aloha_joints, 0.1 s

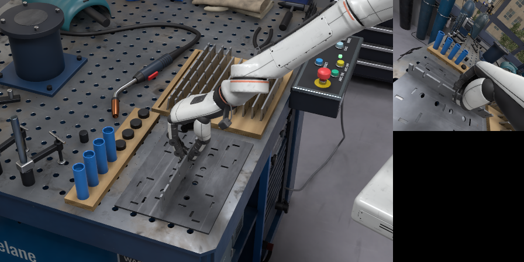R joints -33 16 115 -46 16 51, 586 321 68, 3 3 -100, 96 29 4, 0, tips 21 56 176, 34 76 178, 9 76 178, -14 61 80, -31 59 72. Torso joints 542. Base. Camera -189 1246 1129, 49 -60 -63, -78 -63 0
[-0.571, 0.281, 2.011, -0.807, 0.279, 0.883, 0.00, 0.021, 0.056, 0.176, 0.034, 0.076, 0.178, 0.009, 0.076, 0.178, -0.014, 0.061, 0.080, -0.031, 0.059, 0.072, 0.542, 0.000, 0.000, 0.000]

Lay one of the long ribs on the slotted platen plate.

[-0.574, 0.277, 2.022, -0.859, 0.270, 0.941, 0.00, 0.024, 0.082, 0.165, 0.031, 0.064, 0.173, 0.008, 0.064, 0.172, -0.014, 0.062, 0.079, -0.030, 0.059, 0.073, 0.542, 0.000, 0.000, 0.000]
